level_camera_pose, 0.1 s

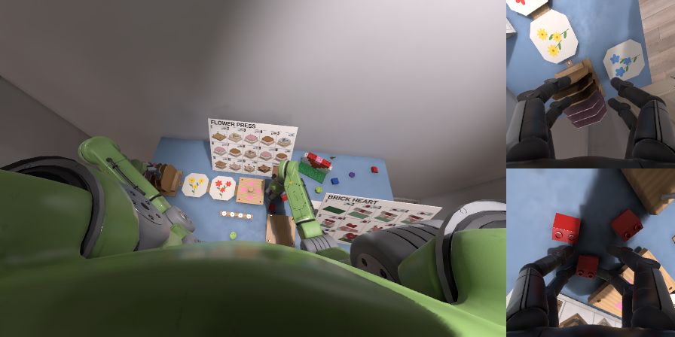R 112 865 255, -12 99 -8, -79 -14 -59, 47, tips 18 -31 146, 18 31 147, -18 14 143, -18 -30 149. L -442 675 247, 0 100 -1, -54 0 -84, 58, tips 19 37 146, 18 -37 147, -18 -37 147, -18 37 146. Base. Camera 1666, 0 91 42, 100 0 0
R528716314488599492421486441047t500500500i500500500m500500500r500500500 L389669312500600499446500416058t500500500i500500500m500500500r500500500 B500500500

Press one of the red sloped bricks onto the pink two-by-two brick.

R532716315488599491421485441047i500501500m500490496r500506499 L390669312500600499446500416057
